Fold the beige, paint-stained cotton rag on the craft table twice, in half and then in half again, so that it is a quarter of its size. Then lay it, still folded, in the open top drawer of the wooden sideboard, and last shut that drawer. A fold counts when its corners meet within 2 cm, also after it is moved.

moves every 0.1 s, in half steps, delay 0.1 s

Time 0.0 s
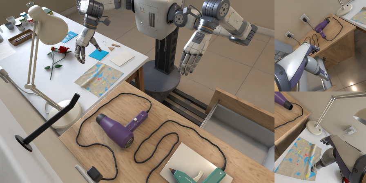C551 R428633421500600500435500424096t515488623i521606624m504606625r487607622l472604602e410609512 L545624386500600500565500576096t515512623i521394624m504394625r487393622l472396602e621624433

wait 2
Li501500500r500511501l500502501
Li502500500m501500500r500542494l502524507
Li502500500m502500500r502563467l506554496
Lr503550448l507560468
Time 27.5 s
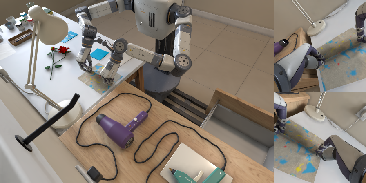C551 R412669434508599491439497421000t515539626i524548625m506552626r490541557l478541551e394633536 L444669408489599506562502578000t516463626i525451625m506451626r490459557l478459552e543650411

R510432513513500488500 L510432510513500490500t500486496i497506498m500506497r500499499
R512428516517500486500 L512428513519500485500t500489497i498504499m500505498r500499500
R512426516522500485500 L514426517520500484500r500500501l501500501
R518434522520500484500 L519434523520500484500r500500502l501501502
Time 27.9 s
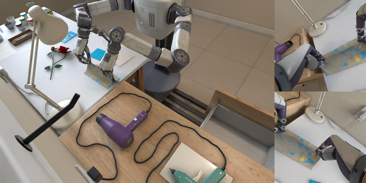C551 R414654437516599500439510422000t515539626i524548625m506552626r490543556l478542551e395626534 L447654411497599516561489578000t516463626i525451625m506451627r490458556l478458551e538642410

R527448532519500485500 L527448532519500485500i498505498r500500502e492448497
R534466542516500488500 L534466542517500486500e514448492
R541480552516500488500 L544480549513500488500r500500501l500500501e524452491
R538490549513500490500e497496508 L541492547512500489500t500487496i498506498m500506497e530460491
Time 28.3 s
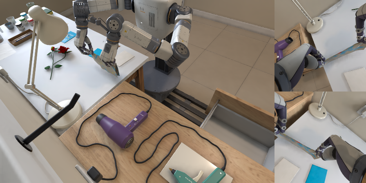C551 R421644445526596513441527424000t514539626i524548625m506552626r490543556l478542551e396619532 L453644419507595529559473576000t516463626i525451625m506451627r490458559l479459553e536632409

R529496536510500493500e497504506 L531496536510500493500t500486496i497506498r500500499l500500499e528464495
R518500522506500495500 L519498520507500496500t500485495i497507497m499507496r500499498l500499498e519474496
R507500507503500497500 Lt500483494i497507497
L501502501t500482494i497508497m498508496r500499498
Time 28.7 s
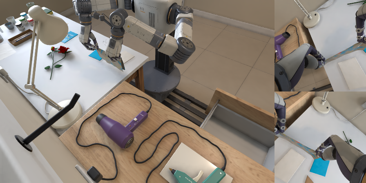C551 R427643452531593519442534426000t515539626i524548625m506552626r490543556l478542551e395619534 L459643426511593534558466574000t516463626i525451625m507451627r490457558l478459552e541624408

Ll500500499
Lt500484495i497507497m499507496
Lt500488496i498505498m500505497
Lt500486496i498506498m500506497r500500501l501500501
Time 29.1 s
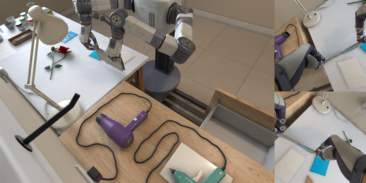C551 R427643452531593519442534426000t514539626i524548625m506552626r490543556l478542551e395619533 L459643426511593534558466574000t515463626i524452625m505452626r490457556l478458551e542624408

hold
Lt501485495r499500500
Lt500486496l500500499
Lt500489497i498504499m500505498l500500499
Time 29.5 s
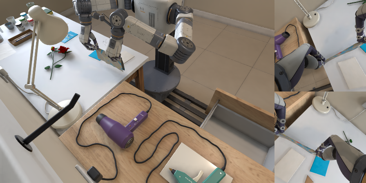C551 R427643452531593519442534426000t514539626i524548625m506552626r490543556l478542551e395619533 L459643426511593534558466574000t515463626i525451625m506451626r490457557l478458552e542624408

Lr500501501l500501501
Lr500501502
Ll501501502
hold
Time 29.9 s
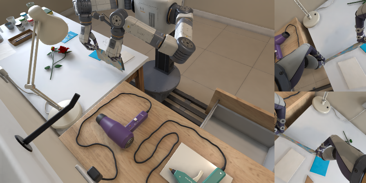C551 R427643452531593519442534426000t514539626i524548625m506552626r490543556l478542551e395619533 L459643426511593534558466574000t515464626i524451625m506452627r490458558l478460553e542624408

Lr500500501
R495506494 L496506493e500496500
R486516485 L486516483e503486500
R475528471 L475528468t500488496i499505498m500505497e496490501
R463538458 L465538456t500487496e489506502
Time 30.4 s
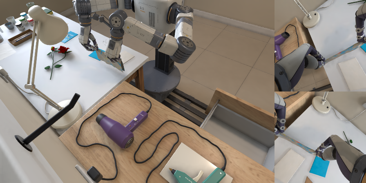C551 R425645451531593519442534426000t514539626i524548625m506552626r490543556l478542551e395619533 L458645424511593534558466574000t515464626i524451625m506452627r490458559l479460553e542623408

R458544452 L460546452t500485496i498506498m499506497r500500499l500499499
R459552451 L459550451t500484495m499506496r500499498
R462550454 L460550452t500483495i497506498m499507496l500499498
R462552456 L463552455t501482494i497507497r500499498
